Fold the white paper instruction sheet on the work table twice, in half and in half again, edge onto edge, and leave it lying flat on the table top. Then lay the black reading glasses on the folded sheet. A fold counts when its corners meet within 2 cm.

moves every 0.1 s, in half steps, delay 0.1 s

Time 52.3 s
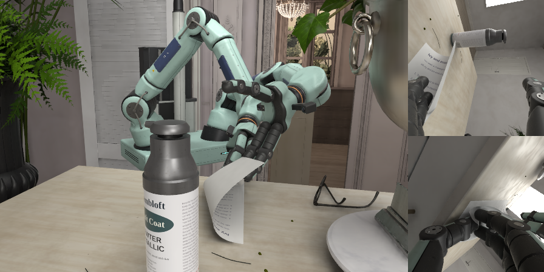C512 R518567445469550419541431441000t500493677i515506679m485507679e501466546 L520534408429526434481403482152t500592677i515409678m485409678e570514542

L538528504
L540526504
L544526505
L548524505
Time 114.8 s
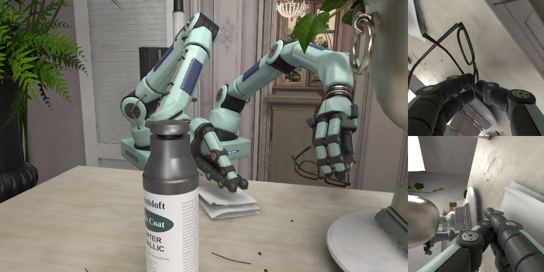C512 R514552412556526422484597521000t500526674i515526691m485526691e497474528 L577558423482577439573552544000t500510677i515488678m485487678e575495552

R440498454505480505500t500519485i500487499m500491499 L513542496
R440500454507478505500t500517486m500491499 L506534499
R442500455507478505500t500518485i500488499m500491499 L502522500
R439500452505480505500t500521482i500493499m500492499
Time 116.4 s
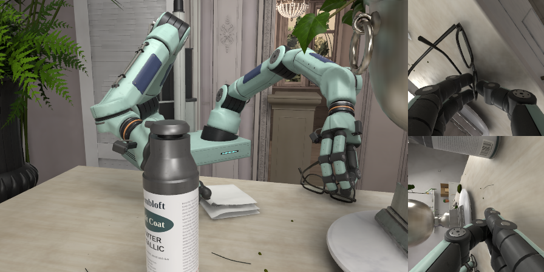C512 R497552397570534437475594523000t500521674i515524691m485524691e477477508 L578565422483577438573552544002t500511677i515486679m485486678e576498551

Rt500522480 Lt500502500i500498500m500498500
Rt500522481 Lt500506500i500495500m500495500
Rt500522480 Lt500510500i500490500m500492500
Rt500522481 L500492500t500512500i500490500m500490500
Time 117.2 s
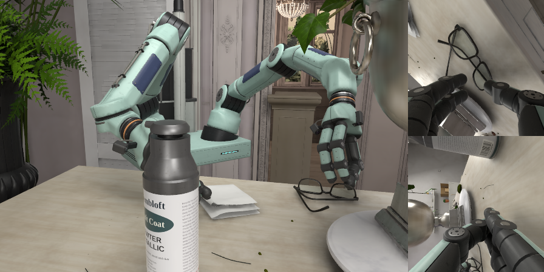C512 R497552397570534437475594523000t500520674i515524691m485523691e477477508 L578555422483577438573552544028t500525676i515476678m485475678e575495552

Rt500523480 L484452501496510497500
Rt500522481 L467462501495518493500
Rt500523480 L451472500494524489500
Rt500522481 L439480501492530489500
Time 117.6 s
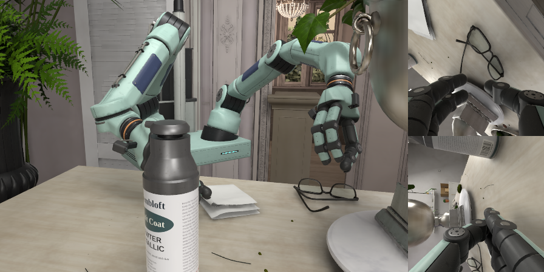C512 R497552397570534437475594523000t500520674i515524691m485523691e477477508 L570547422478575438582549531027t500525676i515476678m485476678e573492553

Rt500523480 L437482500490532488500
Rt500522481 L439482501490532486500
Rt500523480 L439482503492532487500
Rt500522481 L437484502492532489500
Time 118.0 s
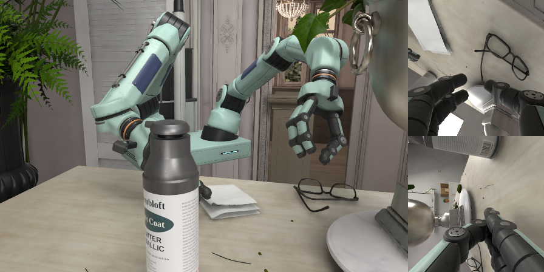C512 R497552397570534437475594523000t500520674i515524691m485523691e477477508 L558544422472574439590543510027t500525676i515476678m485476678e571490553

L435488500490532488500
L432498497490532488500
L426514494487532490500
L423530490487530492500
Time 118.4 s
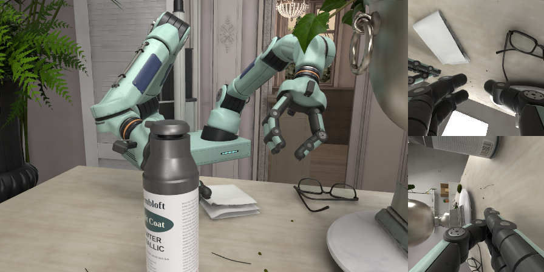C512 R496552397570534437475594523000t500520674i515524691m485523691e477477508 L541545421463572441593533482027t500525676i515476678m485476678e569491551

L421540490485530494500
L417540489485530494500
L419540489485528494500
L429534491487526494500
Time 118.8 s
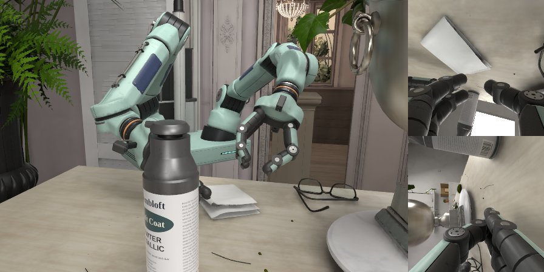C512 R497552397570534437474594523000t500520674i515524691m485523691e477477508 L525552419455568442589526462027t500525676i515476678m485476678e566498547

L458520495
hold
R500498502
L502500500
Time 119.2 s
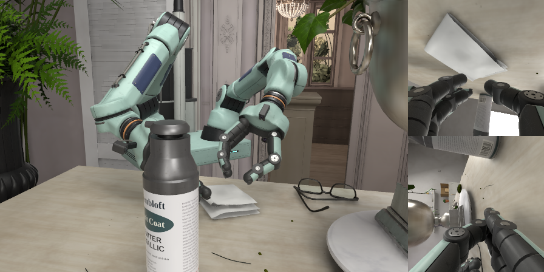C512 R497552398570534437475594523000t500520674i515524691m485523691e477477508 L520555418453567443587524456027t500525676i515476678m485476678e565500546

R500506500498500502500
R504520499495498505500
R509534497491496509500 L498504498
R509538497491494509500e521532485 L491520491
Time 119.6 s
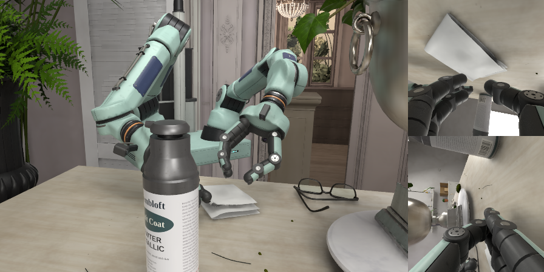C512 R497556397570534437471594519000t500520674i515524691m485523691e478480507 L520555418453567443587524456027t500525676i515476678m485476678e565501545

R506536499493496507500e518528487 L484532485
R504526499495498503500 L486534486
R502518500 L493526491
R502516500 L496522497
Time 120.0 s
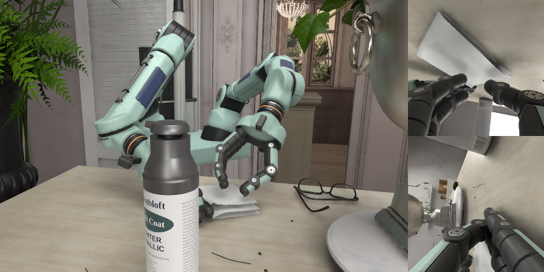C512 R498562397570534437468593515000t500520674i515524691m485523691e481484504 L517562415452567443587524456027t500525676i515476678m485476678e563506542

R502514500t500523481m500492499 L500520500
R502508502t500523483i500495499 L500520500
Rt500525483i500494499m500491499 L500518500
Rt500525483m500489498
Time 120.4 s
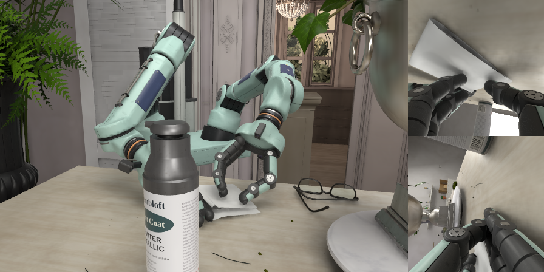C512 R498563397570534437468594515000t500521675i515524691m485522691e481485503 L517566415452567443587524456027t500525676i515476678m485476678e563508542

Rt500527481i500493499m500488498
Rt500527480m500486497 L502500498
Rt500526481m500484496
Rt500525482i500491499m500482496
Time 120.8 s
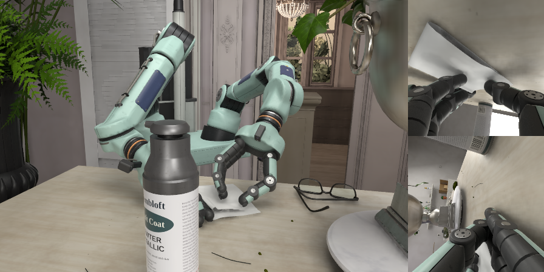C512 R498563397570533437468594514000t500523675i515525691m485522691e481485504 L517566415452567443587524456027t500525676i515476678m485476678e563508542

Rt500525482m500482496
Rt500524483m500486497
Rt500523484m500488498 L500500498
Rt500524484m500489498 L501500494
Rt500522484 L503502492
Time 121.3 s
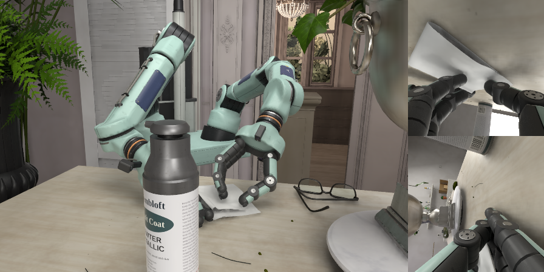C512 R498563397570533437468594514000t500525675i515526692m485523691e481485504 L517566415453567443587524456027t500525676i515476678m485476678e563508542

Rt500521485 L503502492
Rt500519487i500489498 L501502492
Rt500521485 L501500492
Rt500520486
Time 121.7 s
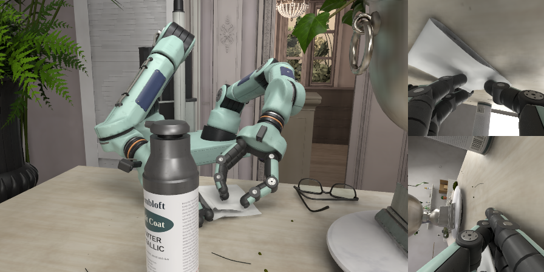C512 R498563397570534437468594514000t500525675i515526691m485523691e481485504 L518566413452567443587524456027t500525676i515476678m485476678e561510541

Ri500488498m500488498 L501500496
Ri500487498m500486498
Rt500521485i500486498m500488498
Rt500520486m500486498
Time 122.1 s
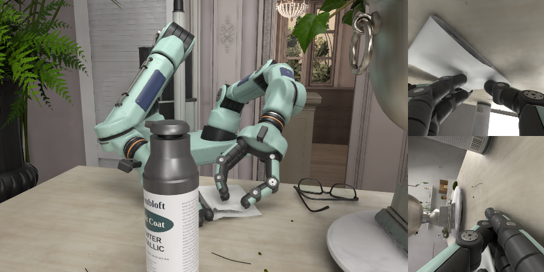C512 R498563397570534437468594515000t500525675i515525691m485523691e480485504 L518566413453567443587524456027t500525676i515476678m485476678e561511540

Ri500487498m500485497 L500504500
Ri500489498m500484497 L500506500
L500506500
Ri500488498m500480496 L500506500
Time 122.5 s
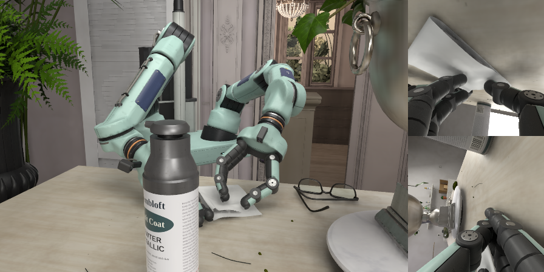C512 R498563397570534437468594515000t500525675i515525691m485523691e480485504 L518566413453567443587524456027t500525676i515476678m485476678e561511540

Ri500486498m500479495 L500506498t500501501
Rm500477495 L501506494
Ri500487498m500475494 L501504492i500501499
Ri500489498m500482496 L501506492
Rt500522485m500481496 L501506494t500503501
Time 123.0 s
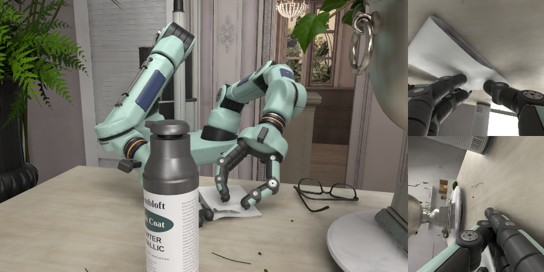C512 R498563397570534437468594515000t500525675i515525691m485522691e481485504 L518567412453567443587524456025t500524676i515476678m485476678e560512540

Rt500520486i500488498m500479496
Ri500486498m500477495 Lt500504501
Rt500519487m500476494
Rt500521485i500487498m500478495 Lt500505501
R502498498i500489498m500477495 L500504498i500500501
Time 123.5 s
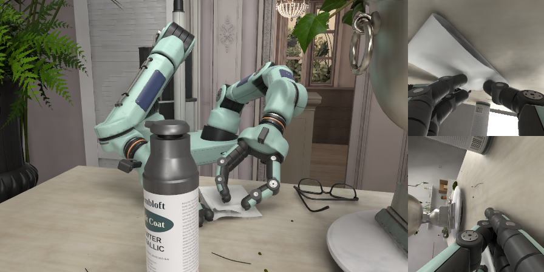C512 R498563397570534437468594515000t500525675i515525691m485522691e481485503 L518567412453567443587524456025t500524676i515476677m485476678e560513539

R502484498t500520486 Lt500505502
R505470493505492505500i500488498m500474494 Lt500505502
R510464485510484512500t500521485i500486498m500485497
R514466476514478514500t500520487m500491499 Lt500505501i500499500
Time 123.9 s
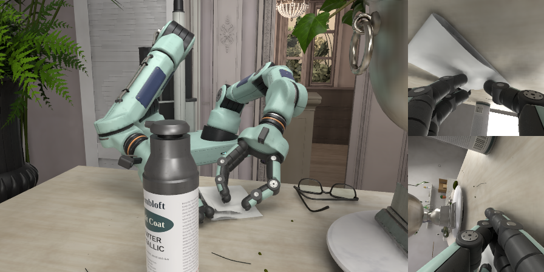C512 R500558396572539443463592516000t500525675i515526691m485524691e479483504 L518566411453567443587524456026t500525677i515477678m485476678e560513539

R517468472516474517500i500487498m500492499 Lt500505501
R522472475515472519500t500520485i500486498m500494499
R529480480513474518500t500517486m500493499
R544494491513474520500t500518485i500486498m500489499 Li500499500
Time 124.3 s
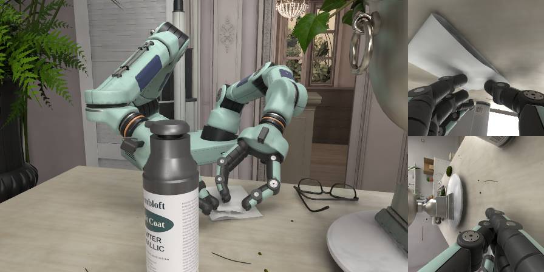C512 R504553392575552460451585517000t500526674i515527691m485527691e475487499 L518566411453567443587524456027t500526676i515476678m485476678e560513539

R555504499513474522500t500519483i500486498m500488499
R560506503511476520500t500520482i500487498m500487498
R556508503509478518500i500488499m500487498
R548508502508480515500t500523479i500492499
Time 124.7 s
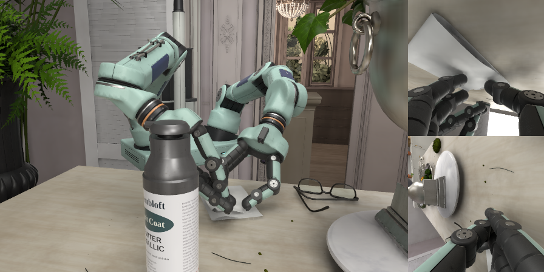C512 R515554392572566479435575514000t500524674i515525691m485525691e474496493 L518566411453567443587524456027t500526676i515476678m485476678e560513539

R528506500503488509500t500523479i500493499m500492499
Rt500521480i500492499m500493499
R500498500500500500500t500523477i500493499 Li500499500
Rt500518481
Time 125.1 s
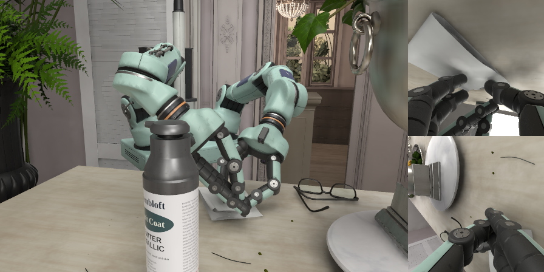C512 R520555392569571486430571511000t500523673i515525691m485525691e473500491 L518566411453567443587524456027t500526676i515476678m485476678e560513539

hold
R500504502
R501516504t500520481
R501528506
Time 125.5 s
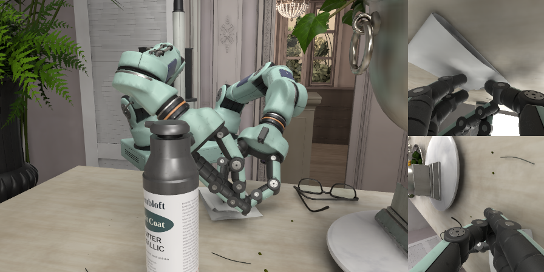C512 R520555393569571486430571511000t500521673i515523691m485523691e474500491 L518566411453567443587524456028t500526676i515476678m485476678e560513539

R501530506t500520481
R501522504
R500518502
R500516502t500521481 Li500500501
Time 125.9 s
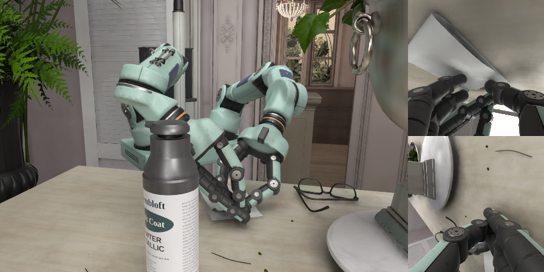C512 R520561394569571486430571511000t500521673i515523691m485522691e476501492 L518566411453567443587524456028t500526676i515476678m485476678e560513539

R500510500 Lt500504502
R500504500t500522482i500495499m500495499 L500504498
Rt500522483i500494499m500494499 L501504496
Rt500523484i500496500m500496500 L501504494t500503501
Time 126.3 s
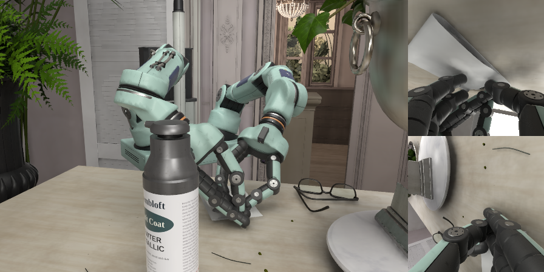C512 R520562394569571486430571511000t500521673i515522691m485521691e476501492 L518566411453567443587524456028t500526677i515476679m485476678e559513539

Rt500523484i500495500m500495500 L501504492
Rt500522484i500490498m500492499 L501506492i500500499
Rt500522485m500489498 L501506492t500502500
Rt500526482i500488498 L503504492
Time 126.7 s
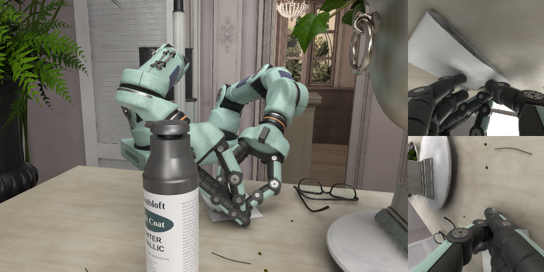C512 R520562394569570486430571511000t500521675i515524691m485523691e476501492 L519566410453567443587524456028t500526677i515476678m485476678e557516538

R498506500t500523484 Lt500502500
Rt500523484m500488498
Rt500522485m500486497 Li500501500
Rt500522486i500487498m500485496
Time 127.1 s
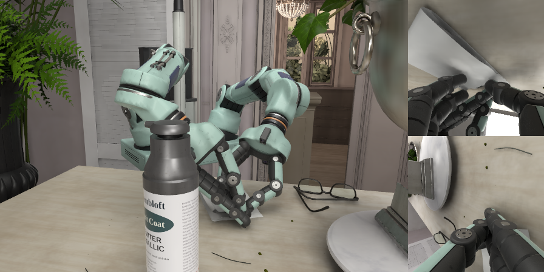C512 R520562394570570486430571511000t500522676i515524691m485523691e476501492 L519566409453567443587524456028t500526677i515475678m485476678e556517538

Rm500484496 L498504500
R498510500m500485496 L498508500t500501500
Rt500519487m500492499 L500510500
R498512500t500519488m500494499 L500512500
